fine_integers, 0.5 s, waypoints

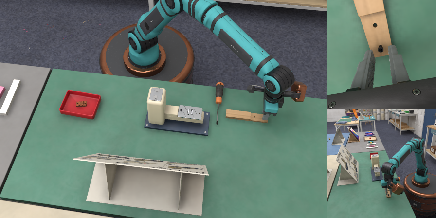R 669 626 36, 0 0 -100, -100 1 0, 22. Camera 1519 351 1295, -54 -9 -83, -14 99 -2
66864,62567,3625,-22053,22366,-27,2204

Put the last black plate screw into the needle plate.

66934,62543,2193,-22054,22370,-24,1606
